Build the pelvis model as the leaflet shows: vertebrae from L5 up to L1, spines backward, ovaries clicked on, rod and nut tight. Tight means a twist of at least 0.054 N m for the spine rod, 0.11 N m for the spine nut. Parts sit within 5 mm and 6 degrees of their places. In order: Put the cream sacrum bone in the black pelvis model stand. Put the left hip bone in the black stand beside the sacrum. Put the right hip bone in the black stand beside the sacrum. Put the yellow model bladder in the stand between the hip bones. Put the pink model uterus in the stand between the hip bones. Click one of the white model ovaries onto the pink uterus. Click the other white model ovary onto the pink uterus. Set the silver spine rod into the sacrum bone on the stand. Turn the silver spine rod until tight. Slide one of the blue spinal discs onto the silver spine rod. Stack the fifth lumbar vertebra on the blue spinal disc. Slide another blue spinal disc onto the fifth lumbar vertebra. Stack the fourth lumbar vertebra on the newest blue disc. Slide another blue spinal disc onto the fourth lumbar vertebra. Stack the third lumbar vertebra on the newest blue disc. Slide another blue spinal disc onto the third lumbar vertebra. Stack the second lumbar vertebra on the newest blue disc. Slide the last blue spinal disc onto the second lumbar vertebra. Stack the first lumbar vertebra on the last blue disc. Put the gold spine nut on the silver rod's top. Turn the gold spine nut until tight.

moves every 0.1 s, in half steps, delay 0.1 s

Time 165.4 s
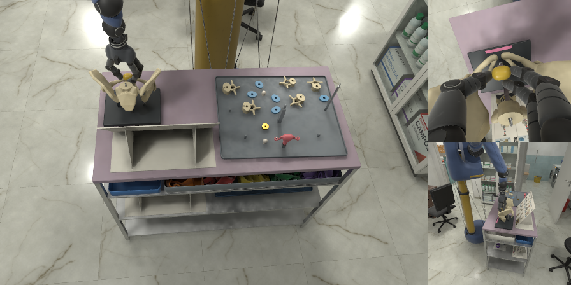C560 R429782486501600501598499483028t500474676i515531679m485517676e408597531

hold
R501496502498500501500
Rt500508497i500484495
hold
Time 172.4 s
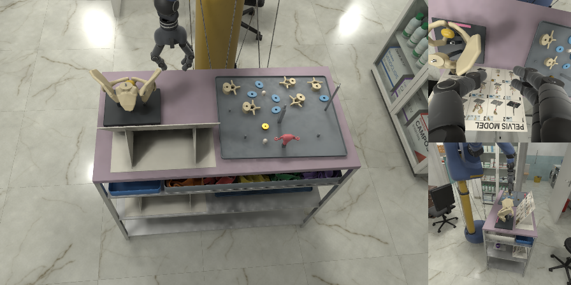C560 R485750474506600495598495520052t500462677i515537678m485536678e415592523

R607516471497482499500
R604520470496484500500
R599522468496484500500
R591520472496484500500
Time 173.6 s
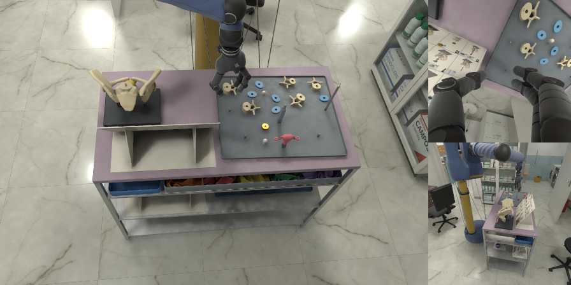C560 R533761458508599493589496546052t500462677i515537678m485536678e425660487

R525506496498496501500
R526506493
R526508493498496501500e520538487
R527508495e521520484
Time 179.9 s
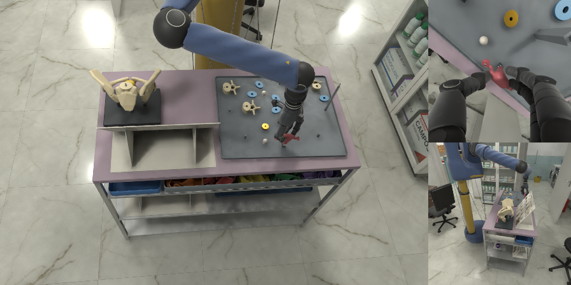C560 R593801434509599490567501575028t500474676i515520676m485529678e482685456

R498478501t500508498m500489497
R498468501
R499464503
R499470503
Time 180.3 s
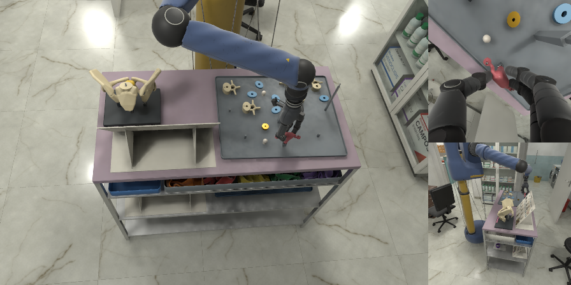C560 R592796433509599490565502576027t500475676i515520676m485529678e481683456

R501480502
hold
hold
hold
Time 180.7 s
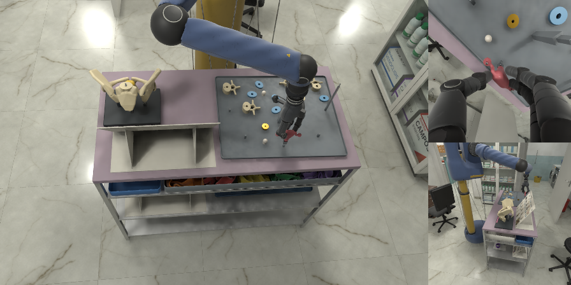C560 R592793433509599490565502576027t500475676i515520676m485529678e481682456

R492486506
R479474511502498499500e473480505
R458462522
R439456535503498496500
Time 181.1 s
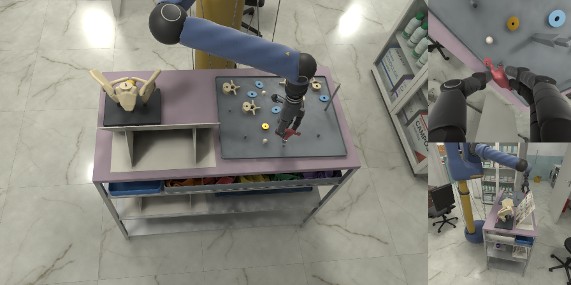C560 R590791434510599490564502577027t500475676i515520676m485529678e479680457

R422452541
R412450542504498498500
R410448543
R410446543504500498500
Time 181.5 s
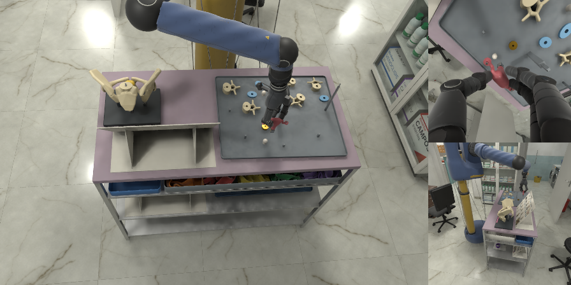C560 R572780442512599492563499578027t500475676i515520676m485529678e456671465

R412448542
R409450542504498498500
R409450542
R408448540
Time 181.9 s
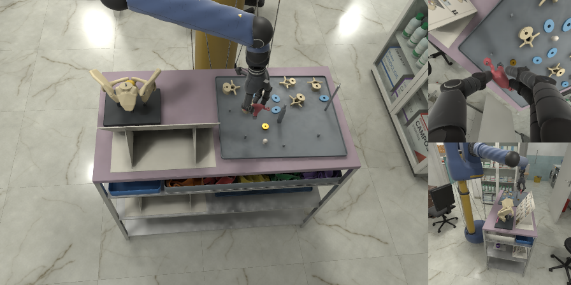C560 R552770451513599493563497578027t500475676i515520676m485529678e435662478

R411448538
R413450537504498500500
R410452536
R410454536e422458591
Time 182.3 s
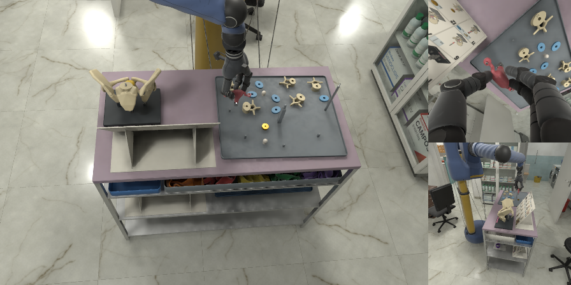C560 R533759458514599494562496579027t500475676i515520676m485529678e418653494

R410452539t500506499i500499501m500488497e425464598
R407450542e424464608
R404450542502498499500e433462613
R403452540t500508498i500498500m500487497e439462616
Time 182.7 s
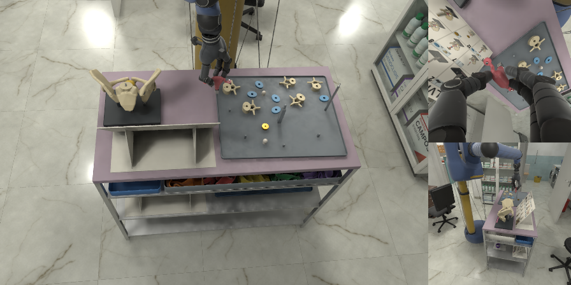C560 R515751465514599494562496579027t500474676i515519676m485529678e406647510

R402458538
R403462535
R402464534
R401472535499498503500e465474618
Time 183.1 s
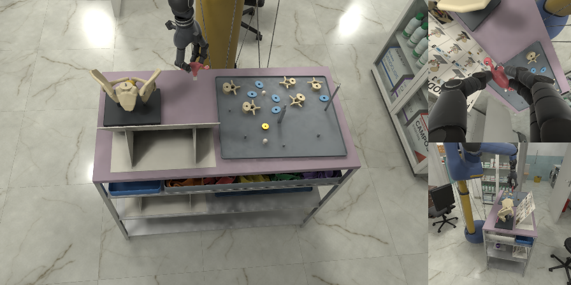C560 R494742472515599495561495579026t500475677i515518676m485529678e393639536

R399478531e472480614
R396484526e478480609
R394494522e486480598
R397506519499500503500e490484587
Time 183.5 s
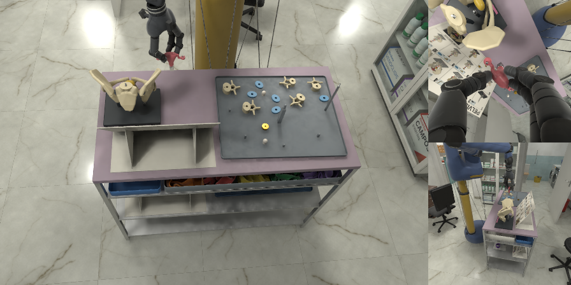C560 R468737479514599494560496580026t500475677i515517676m485529678e386632566

R396518517e492490579
R397528511499500503500e495494564
R404544503497500504500e497502542
R417558497e499510519
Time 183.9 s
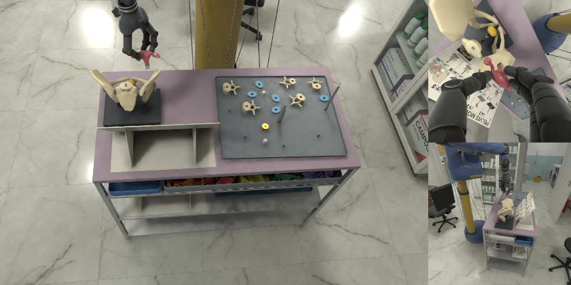C560 R445743481513599494560497580026t500475677i515517676m485529678e385631581

R436572495497498504500e498518501
R452584496e497530490
R467590497e497534481
R479588500e497534477
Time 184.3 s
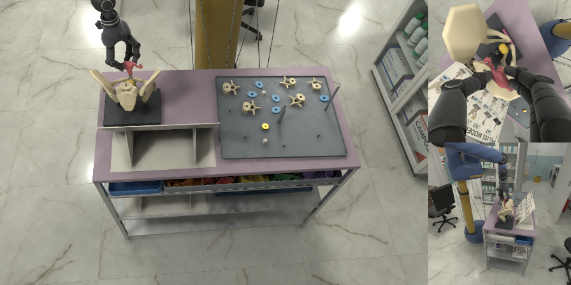C560 R431760480512599493559498581026t500475677i515517676m485529678e384636581

R493564499e499528476
R500538500e497520486
R503516501
hold
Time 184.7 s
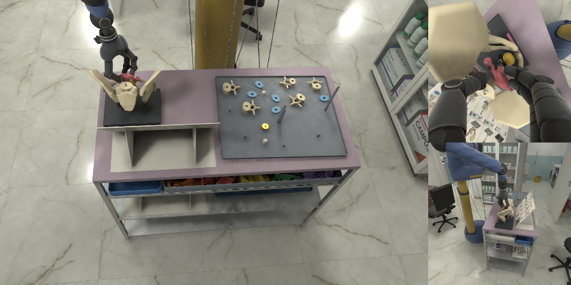C560 R429773480512599493559499581026t500475677i515517676m485529678e384640579

hold
hold
hold
hold
R504498498
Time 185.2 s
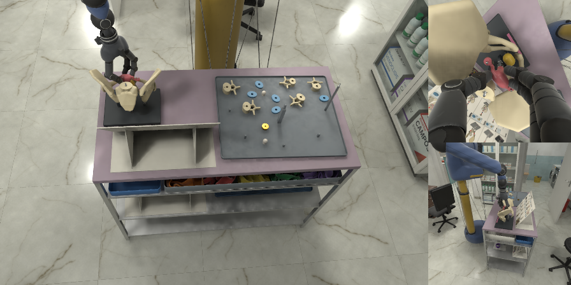C560 R429773480512599493559499581026t500475677i515517676m485529678e384640579

R507498496
hold
R504496498
hold
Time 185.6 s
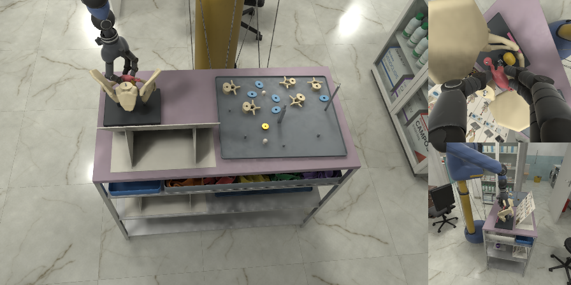C560 R429773479512599493559499581026t500475677i515517676m485529678e384640578

hold
R504502500500498500500
R504506500500496500500
R506510499500496500500
R506510499500496500500
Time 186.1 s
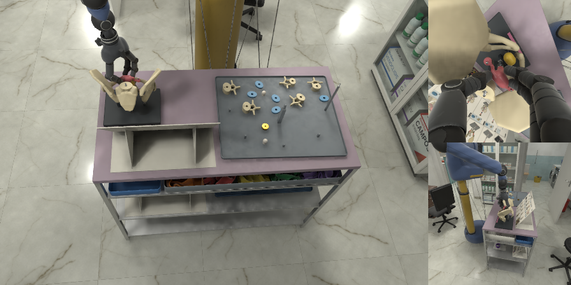C560 R429774479512599493558499582026t500475677i515517676m485529678e384640577

R504510500
R503508501
hold
hold
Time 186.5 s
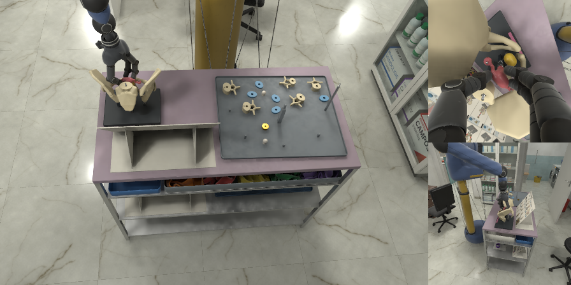C560 R430777479512599493557499582026t500475677i515517676m485529678e384641576

hold
Rm500486496
R502498499
R502504499
R502508499
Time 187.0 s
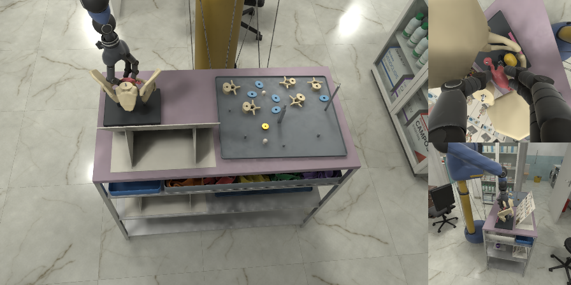C560 R430777479512599493557499582026t500475677i515517676m485529678e384641575

R503510501
R503508501
Re500514496
hold
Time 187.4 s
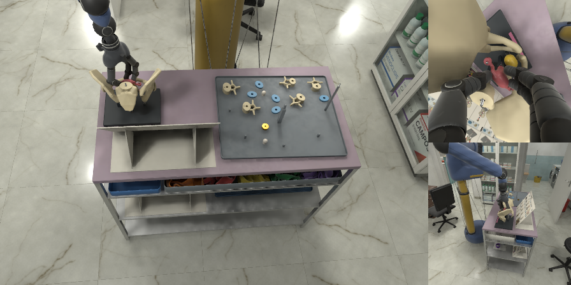C560 R430780479512599493557499582026t500475677i515517676m485529678e384642575

hold
hold
hold
R503498501t500506499m500490497
Rt500502500m500496499
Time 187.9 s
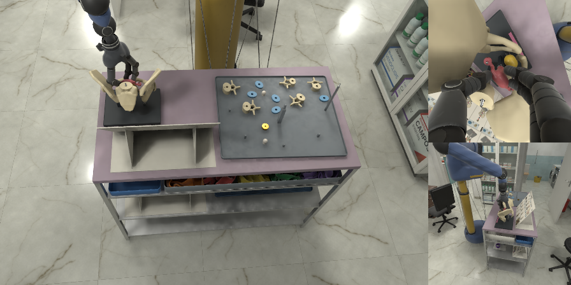C560 R429779479512599493557499582026t500474677i515517676m485529678e384643575

Rt500499500i500501500m500501500
Rt500498500i500502500m500502500
Rt500497499i500504500m500503500
Rt500496500i500505500m500504500
Rt500493500i500512501m500507500
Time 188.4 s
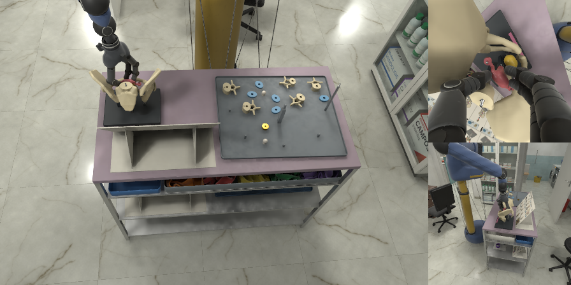C560 R429779479512599493557499582031t500472677i515519676m485531679e384643575

Ri500512501m500503499
Rm500500499
Ri500505501
R502496499
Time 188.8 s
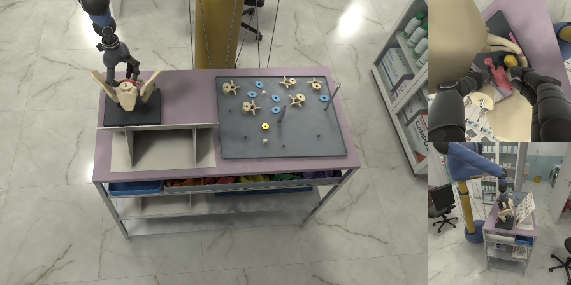C560 R429779479512599493557499582045t500466677i515532677m485535678e384643575

R501484502
R502470504m500499500
R500452504
R499440503500498500500t500505499i500496500m500497500e499482516
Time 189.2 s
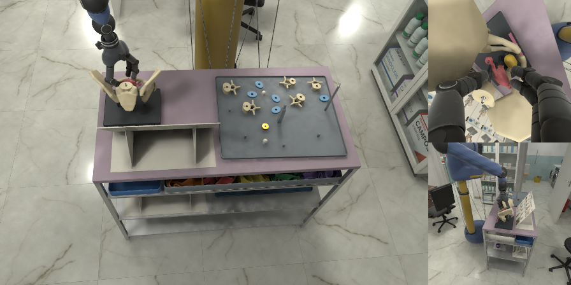C560 R429775480512599493557499582046t500465677i515533678m485534678e384639578

R505446502500494500500i500490500m500489500
R516456501500492500500t500505500i500495500
R539456497497486499500t500504500i500495500m500496500
R562450492496478500500t500504500i500497500m500497500e501492488
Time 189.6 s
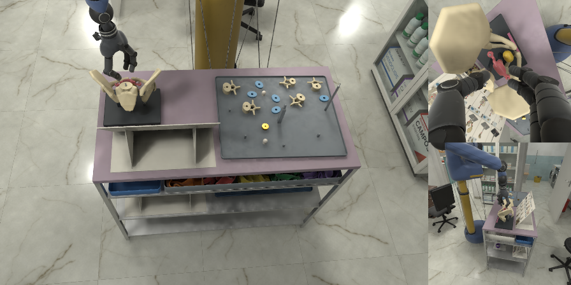C560 R431764480513599493553500585033t500470676i515526678m485525678e384635580

R581452486494474501500t500505500e504498469
R595458479494472501500t500502500e502502453
R604466474494472501500t500502500i500499500e505508436
R607476471494472501500t500502499i500497499m500498499e507512424
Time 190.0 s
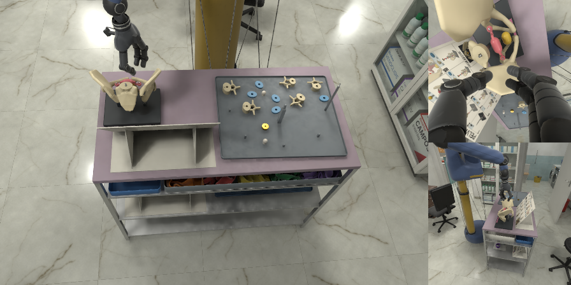C560 R449755477513599490535505594027t500475676i515524678m485523678e385635572

R603488468494472501500t500499500i500501500m500501500e509516418
R602494466494470501500t500502500i500498500m500498500e512520412
R603502468494472501500t500505499i500497499m500496499e517522407
R608508468494472501500t500507498i500495499m500495499e519522404
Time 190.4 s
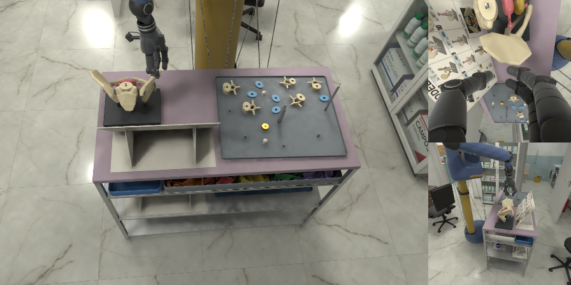C560 R470753470514598489514509599024t500476676i515522678m485523678e388639553

R607512466494472501500t500499501i500501501m500501501e527524397
R604516465492474502500i500503501e533524396
R604524465492474502500e536528397
R600528467492476502500
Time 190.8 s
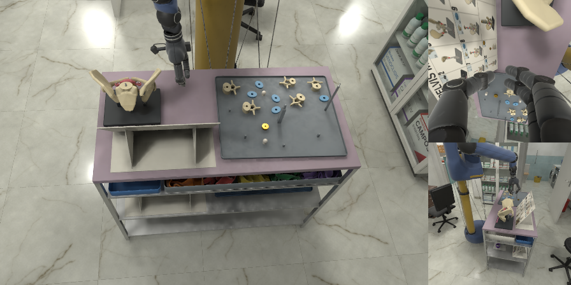C560 R491756463515598487496514599021t500478676i515521678m485521678e393643536

R599530468491476500500t500499500m500501500
R600530472491476500500
R598534475492476502500
R596538476492478502500
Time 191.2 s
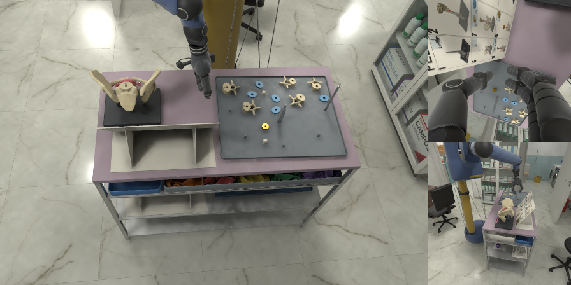C560 R515764455517597485476519595025t500476677i515523678m485523678e408650508

R593542475492478502500
R592544474492478502500
R594548473492478502500
R592548474492480502500
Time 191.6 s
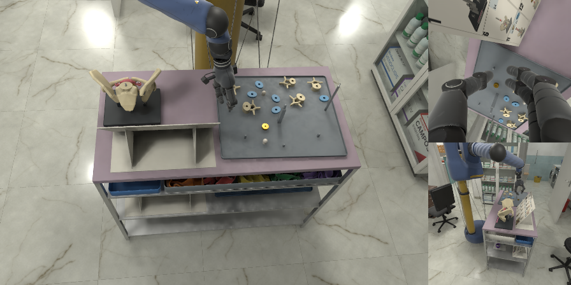C560 R533773450518597483461523589025t500476677i515523678m485523678e419656493

R591550475492480502500
R587554476492480502500e577534436
R585556480492482502500
R582554484492482502500
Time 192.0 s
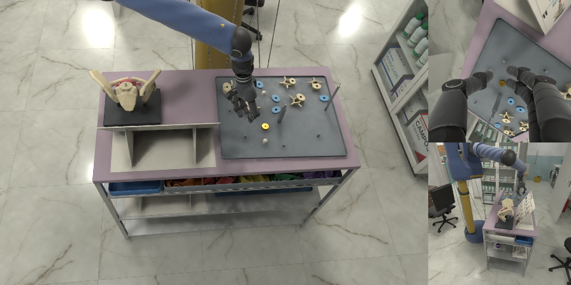C560 R555786443519596481446526580025t500476677i515523678m485523678e441666474

R575556488494482501500
R561552486494484501500
R540540490494488501500
R520524496496492500500
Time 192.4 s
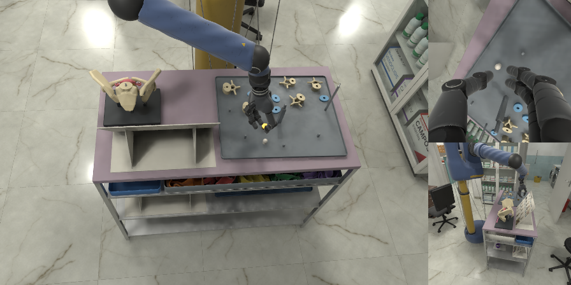C560 R571799440519596480436528572025t500476677i515523678m485523678e454673466

R507508501497496499500
hold
hold
hold
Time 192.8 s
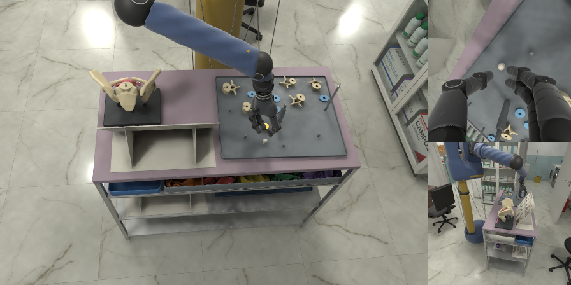C560 R572801439520596479434529569025t500476677i515523678m485523678e455674466

hold
hold
R499496503
R497496506
hold
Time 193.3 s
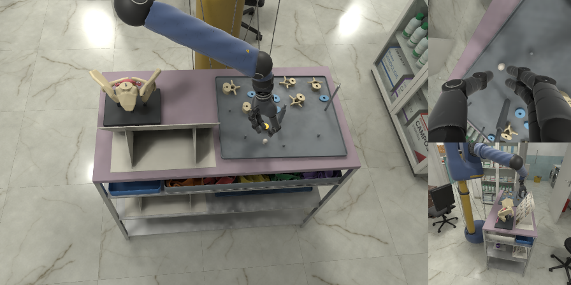C560 R572801439520596479434529569025t500476677i515523678m485523678e455674466

hold
hold
R503512496
R505530493
